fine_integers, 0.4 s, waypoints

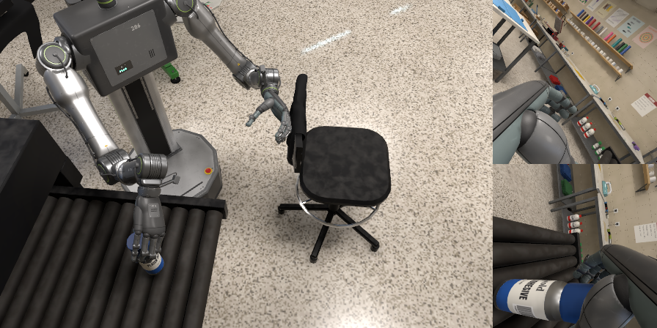R 784 -352 1059, -12 -61 -79, 98 -18 -1, 88, tips 18 4 148, 25 111 150, 5 108 149, -14 108 144, -33 110 128. L 706 184 1106, 35 -93 -10, -94 -35 0, 96, tips 18 1 148, 25 -112 149, 5 -113 149, -15 -114 145, -33 -114 127. Camera 1396 -335 2145, -48 30 -82, 61 79 -7
78408,-35150,105916,20214,16892,-7044,8783,1781,350,14808,2452,11069,14966,465,10758,14904,-1450,10800,14449,-3313,11021,12835,70622,18372,110586,15549,-10790,14041,9613,1790,148,14801,2499,-11228,14934,490,-11262,14900,-1469,-11363,14460,-3284,-11415,12689

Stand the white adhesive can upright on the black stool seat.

78316,-35391,103913,20209,16895,-7030,8252,1782,704,14807,2455,10946,14968,466,10613,14904,-1455,10771,14450,-3298,10915,12912,70607,18407,110595,15544,-10787,14049,9635,1762,155,14812,2494,-11330,14923,484,-11329,14900,-1476,-11401,14464,-3310,-11490,12678
